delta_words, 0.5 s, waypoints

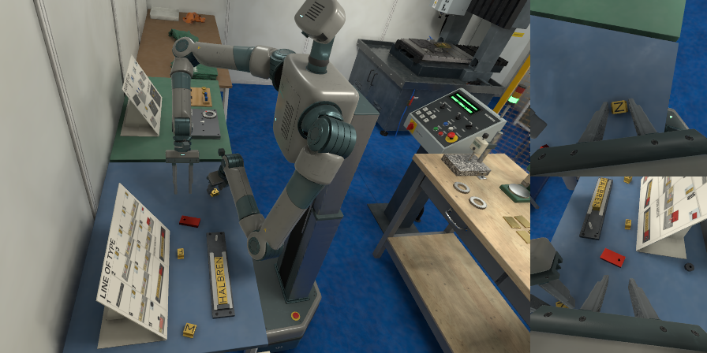R -197 969 999, 9 87 -49, -98 0 -19, 46. L -76 1028 1092, -26 90 36, 81 0 58, 46. Camera 1910, 9 64 76, 99 -14 0

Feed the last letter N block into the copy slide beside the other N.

R right 0 L down 6 tipaway 0
